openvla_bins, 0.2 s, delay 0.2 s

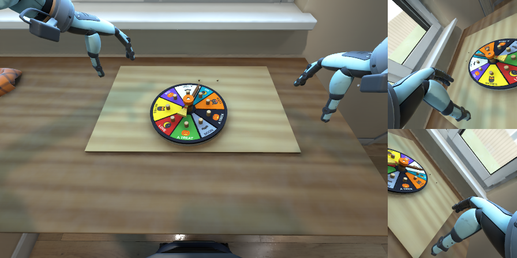R 237 -63 318, 1 55 83, -12 -83 55, 81, tips 13 -10 103, 18 87 105, 3 90 106. L -182 -155 371, 0 55 83, -62 66 -43, 71, tips 13 3 105, 18 -81 105, 3 -81 105. Base. Head 0 35. Camera 1161, 0 -55 -83

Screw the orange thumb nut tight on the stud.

done
